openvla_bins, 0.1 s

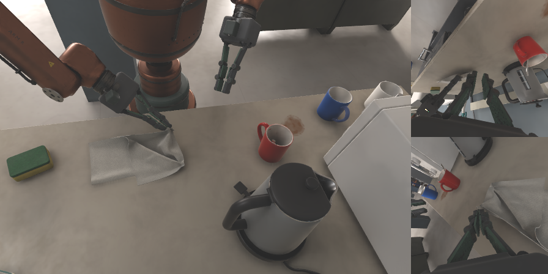R -121 -35 729, 70 54 46, -56 82 -10, 1. L 52 -150 724, -28 93 21, 74 35 -57, 17. Camera 643, 8 -59 -81

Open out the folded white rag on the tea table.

129 129 136 107 110 108 0 128 128 128 128 128 128 32
